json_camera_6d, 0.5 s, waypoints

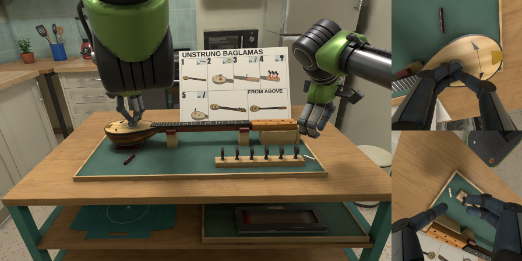R 307 7 634, 5 90 44, -75 32 -57, 30, tips 0 -24 130, 12 23 131, -12 23 131. L -204 -30 791, 4 90 44, -90 -15 40, 0, tips 0 0 142, 12 -1 144, -12 0 144. Base. Camera 1289, -5 -90 -44
{"right": {"position": [0.307, 0.007, 0.634], "rotation": [0.655, 0.305, -0.692, -0.754, 0.319, -0.574], "gripper": 0.030, "thumb": [0.000, -0.024, 0.130], "index": [0.012, 0.023, 0.131], "middle": [-0.012, 0.023, 0.131]}, "left": {"position": [-0.204, -0.030, 0.791], "rotation": [-0.425, 0.413, -0.805, -0.904, -0.151, 0.400], "gripper": 0.000, "thumb": [0.000, 0.000, 0.142], "index": [0.012, -0.001, 0.144], "middle": [-0.012, 0.000, 0.144]}, "base": [0.000, 0.000, 0.000]}

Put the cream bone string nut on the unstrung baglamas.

{"right": {"position": [0.308, 0.006, 0.634], "rotation": [0.652, 0.307, -0.693, -0.757, 0.318, -0.571], "gripper": 0.030, "thumb": [0.000, -0.024, 0.130], "index": [0.012, 0.024, 0.130], "middle": [-0.012, 0.024, 0.130]}, "left": {"position": [-0.205, -0.043, 0.776], "rotation": [-0.416, 0.416, -0.809, -0.908, -0.144, 0.393], "gripper": 0.019, "thumb": [0.000, 0.021, 0.145], "index": [0.012, -0.021, 0.146], "middle": [-0.012, -0.020, 0.146]}, "base": [-0.001, 0.000, 0.000]}
